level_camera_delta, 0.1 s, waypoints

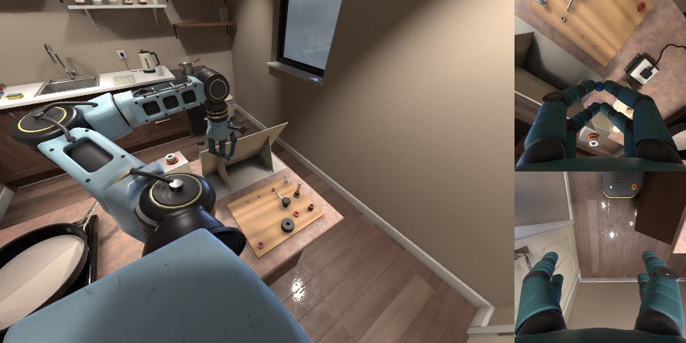R 494 293 -56, 0 100 0, -53 0 85, 112, tips 19 -66 131, 19 66 131, -19 66 131, -19 -66 131. L -111 372 457, 0 100 0, -36 0 -93, 9, tips 18 12 131, 19 -14 131, -19 -6 130, -19 6 130. Base. Head 58 45. Camera 1578, 0 71 71, 100 0 0

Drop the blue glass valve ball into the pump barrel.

R500500501500500500500 L440490516500503501491t500495498i500507498m500504498r500496498 B500500500 E499500
